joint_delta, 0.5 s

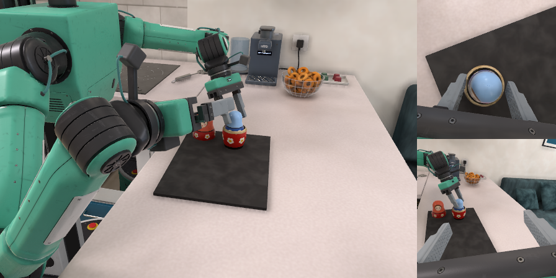R joints 17 42 33 112 -65 89 -53, 484 -406 1130, 44 89 -14, 87 -38 31, 110. L joints 80 28 -79 118 -118 81 52, 538 -8 953, 39 -29 -87, -60 -80 1, 60. Torso joints 580. Camera 561 -927 1336, -10 89 -45, 99 12 2

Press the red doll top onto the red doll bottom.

L516534523622536587617520
